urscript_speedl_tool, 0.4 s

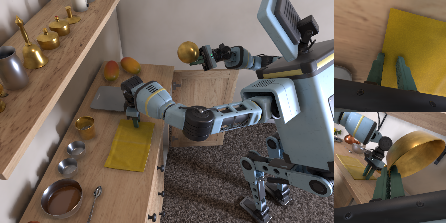R 112 694 1017, -78 -17 -60, -33 -70 64, 4. L -137 871 806, 0 100 0, -14 0 -99, 23. Camera 1687, 0 71 71, 100 0 0

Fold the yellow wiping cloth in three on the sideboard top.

speedl(in_tool([0.000, 0.000, 0.000, 0.00, 0.00, 0.00]), a=5) # right
rq_move(255) # right
speedl(in_tool([0.000, 0.000, 0.001, 0.00, -0.01, 0.00]), a=5) # left
rq_move(232) # left
